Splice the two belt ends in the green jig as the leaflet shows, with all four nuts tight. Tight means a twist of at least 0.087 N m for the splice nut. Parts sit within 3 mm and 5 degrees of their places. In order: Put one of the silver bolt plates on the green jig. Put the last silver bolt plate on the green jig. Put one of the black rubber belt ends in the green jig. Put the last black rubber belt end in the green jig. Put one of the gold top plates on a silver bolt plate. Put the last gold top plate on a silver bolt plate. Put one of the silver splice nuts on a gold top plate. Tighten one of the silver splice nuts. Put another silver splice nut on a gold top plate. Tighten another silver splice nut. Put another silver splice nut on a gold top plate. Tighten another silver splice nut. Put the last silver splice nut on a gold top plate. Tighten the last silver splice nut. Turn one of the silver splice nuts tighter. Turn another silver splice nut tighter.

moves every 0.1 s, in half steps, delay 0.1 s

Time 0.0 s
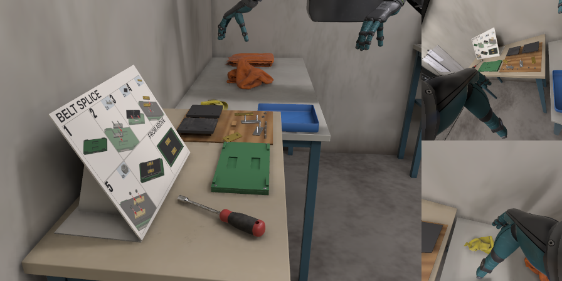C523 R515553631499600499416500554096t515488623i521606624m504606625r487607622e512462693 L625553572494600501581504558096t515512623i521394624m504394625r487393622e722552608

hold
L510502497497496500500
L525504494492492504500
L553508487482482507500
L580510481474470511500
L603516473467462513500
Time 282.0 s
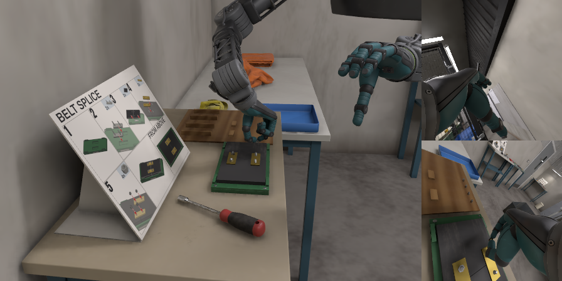C523 R526606492499600491583506556000t518535606i519556608m506545563r490543556e513533566 L552544399445557439539582542096t515512623i521394624m504394625r487393622e679548436

R494520481498484502500
R496516493
R500512500
hold
hold
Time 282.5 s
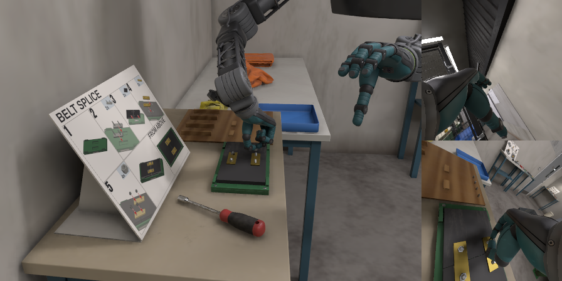C523 R525609488499600490576507564000t518535606i519556608m506545563r490543556e516532558 L552544399445557439539582542096t515512623i521394624m504394625r487393622e679547436

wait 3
R498502500
hold
hold
R500502500
R500504500
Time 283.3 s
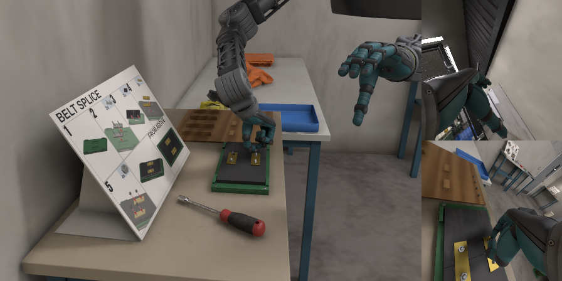C523 R525610488498599490576508564000t518535606i519556608m506545563r490543556e516532558 L552544399445557439539582542096t515512623i521394624m504394625r487393622e679547436

hold
R500504500
R500504500
R500504500
R500504500
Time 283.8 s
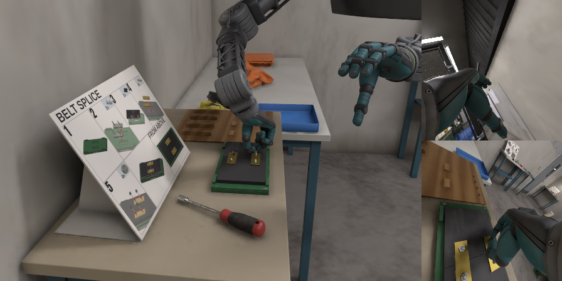C523 R525611488498599490576508564000t518535606i519556608m506545563r490543556e516533558 L552544399445557439539582542096t515512623i521394624m504394625r487393622e679547436

R500504500
R500506502
R500500500
hold
hold
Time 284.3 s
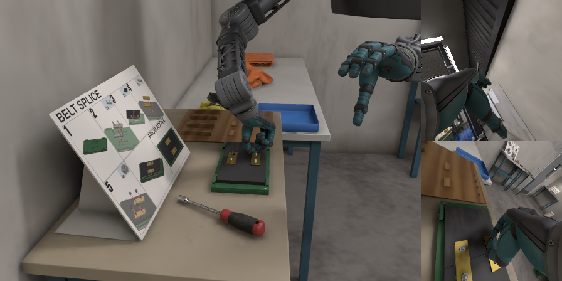C523 R525611489498599490576508564000t518535606i519555607m506545563r490543556e516533558 L552544399445557439539582542096t515512623i521394624m504394625r487393622e679547436

hold
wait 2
R502498502
R502496502
R502496502
hold
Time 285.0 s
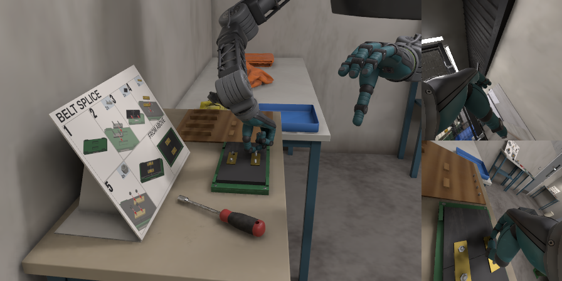C523 R525611489498599490576508564000t518535606i519555607m506545563r490543556e516533558 L552544399445557439539582542096t515512623i521394624m504394625r487393622e679547436

hold
hold
R500502500
R500504500
R502506500
hold
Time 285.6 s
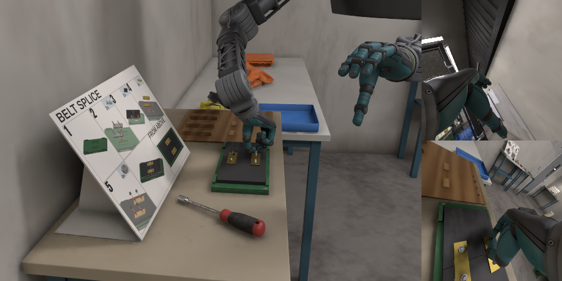C523 R525611489498599490576508564000t518535606i519555607m506545563r490543556e516533558 L552544399445557439539582542096t515512623i521394624m504394625r487393622e679547436

R500504500
R500504500
R500506500
Rt501505498i501497499
Ri501496499
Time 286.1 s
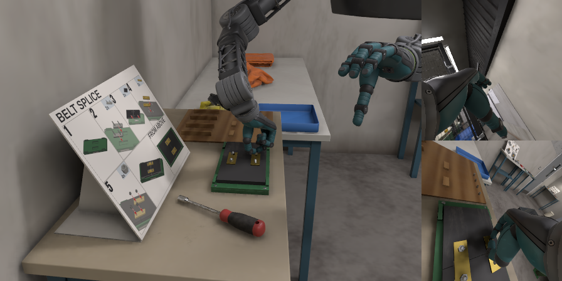C523 R526612488499599490576508564000t517535606i519555607m506545563r490543556e517533558 L552544399445557439539582542096t515512623i521394624m504394625r487393622e679547436

Rt501506497i500496499
hold
hold
hold
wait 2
R498500500500514498500t501507497i501495498
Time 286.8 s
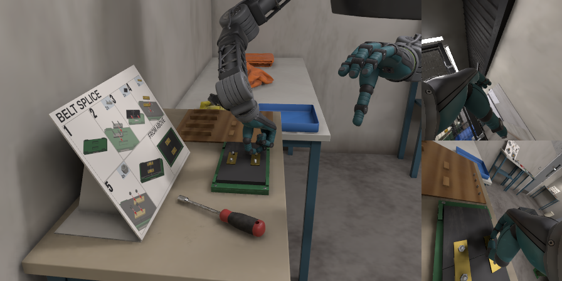C523 R526612488498600490576508564000t518535606i519555608m506545563r490543556e517533557 L552544399445557439539582542096t515512623i521394624m504394625r487393622e679547436

R496502501499534496500t501509496i501493497
R496502501499568494500i501493496
R496502501498598492500t502509495i502492496
R496502501498614490500
R496502501498618490500e499526606
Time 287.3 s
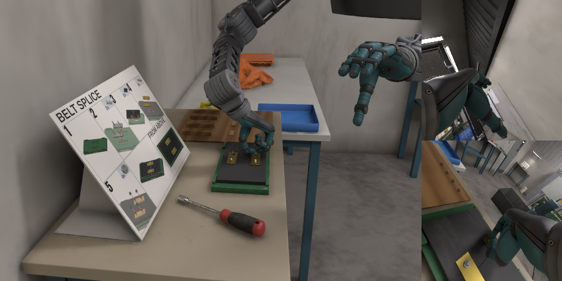C523 R525612488498599490598503518000t517535606i519555608m506545563r490543556e516537566 L552544399445557439539582542096t515512623i521394624m504394625r487393622e679547436

R496504503498618490500t501509495
R497504505498618488500
R499504504498616488500
R501502504498612490500
R502502502496608491500e557542580
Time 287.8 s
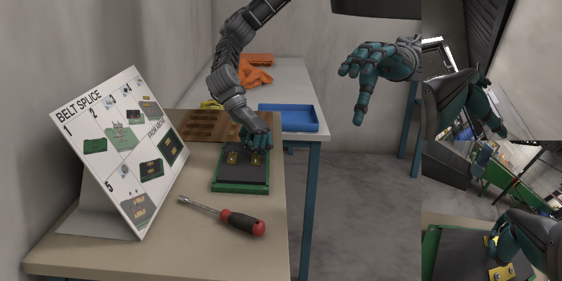C523 R523612488498600491575496433000t518536606i520556609m506545563r490543556e518542592 L552544399445557439539582542096t515512623i521394624m504394625r487393622e679547436

R504500501496604491500e597572564
R504502499496604491500e617582546
R504502499496604491500
R504500497496606493500e637572501
R504500497498610492500
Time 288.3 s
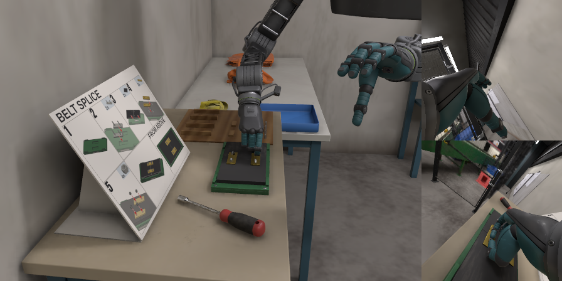C523 R523612489498600491484491402000t517535606i520555609m506545563r490543556e538557606 L551544399445557439539582542096t515512623i521394624m504394625r487393622e679547436

R502500498498614490500
R502502500498616490500e632542437
R502502502498618490500e568522433
R504504501500620492500e510508431
R504504501500618492500e478502419
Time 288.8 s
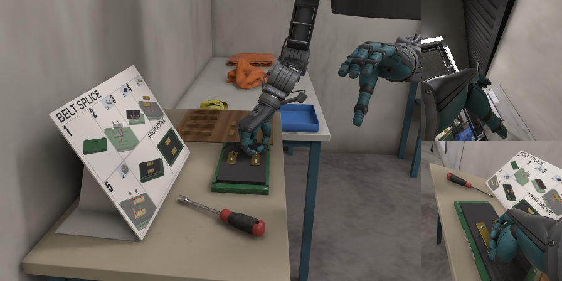C523 R523613491500600491409496458000t517535606i520555609m506545563r490543556e569569596 L552544399445557439539582542096t515512623i521394624m504394625r487393622e679547436

R504504501500618492500e491498404
R504502499500602492500
R504502499501560496500t503509496
hold
hold
